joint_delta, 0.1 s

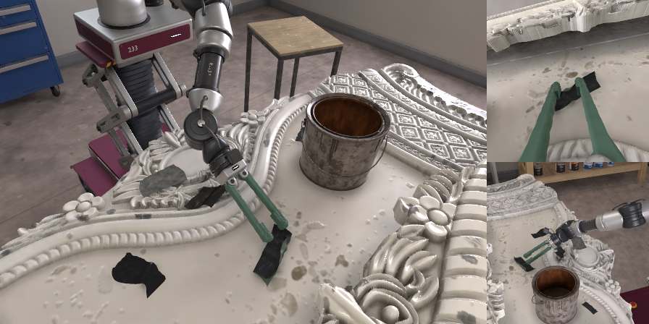R joints -9 89 -53 64 -28 -44 -109, 882 -166 774, 87 2 -49, 3 -100 1, 31. Torso joints 180. Camera 1153 -535 1370, -52 52 -67, 69 73 3

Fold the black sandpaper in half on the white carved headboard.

R502493498512489490501500
